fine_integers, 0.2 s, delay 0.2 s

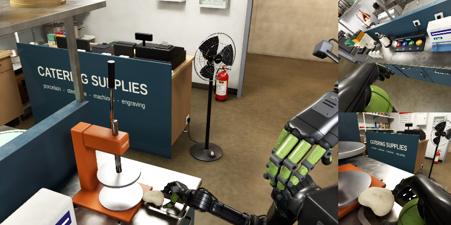R 305 -609 45, 50 -40 -77, -38 -90 22, 56, tips 15 11 124, 21 82 125, 4 83 125, -13 83 122, -28 86 110. L 294 -7 643, 0 0 -100, -100 0 0, 96, tips 15 12 123, 21 -106 124, 4 -106 125, -13 -107 122, -28 -104 102. Camera 653 301 970, -33 -82 -47, -93 37 0
30466,-60908,4517,26385,-4286,8444,5598,1500,1147,12407,2059,8240,12516,410,8251,12524,-1265,8336,12194,-2759,8592,10954,29410,-697,64273,-22218,22194,23,9600,1502,1197,12309,2111,-10564,12424,399,-10617,12531,-1256,-10691,12154,-2816,-10435,10223

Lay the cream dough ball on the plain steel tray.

30590,-61128,5383,26408,-4344,8350,6941,1493,417,12409,2061,8933,12518,407,8938,12524,-1267,9005,12195,-2740,9028,10853,29413,-680,64281,-22224,22200,12,9600,1502,1197,12309,2111,-10564,12424,399,-10617,12530,-1255,-10691,12154,-2815,-10435,10223
